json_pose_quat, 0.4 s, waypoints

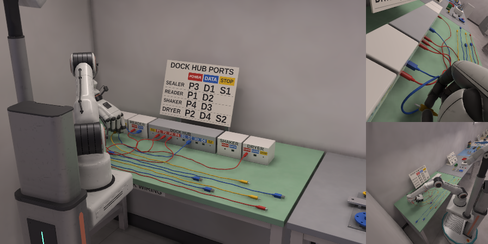R 612 235 36, 9 -2 -100, -19 -98 0, 0, tips 23 55 154, 26 80 156, 9 64 89, -14 61 80, -31 59 72. Base. Camera -1079 -851 831, 87 36 -35, 38 -92 -1
{"arm": {"position": [0.612, 0.235, 0.036], "rotation": [0.006, 0.994, -0.097, 0.045], "gripper": 0.000, "thumb": [0.023, 0.055, 0.154], "index": [0.026, 0.080, 0.156], "middle": [0.009, 0.064, 0.089], "ring": [-0.014, 0.061, 0.080], "little": [-0.031, 0.059, 0.072]}, "base": [0.000, 0.000, 0.000]}

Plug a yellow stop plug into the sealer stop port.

{"arm": {"position": [0.642, 0.234, 0.034], "rotation": [0.004, 0.994, -0.103, 0.043], "thumb": [0.028, 0.077, 0.141], "index": [0.031, 0.057, 0.141], "middle": [0.009, 0.064, 0.088], "ring": [-0.014, 0.061, 0.079], "little": [-0.030, 0.059, 0.072]}}
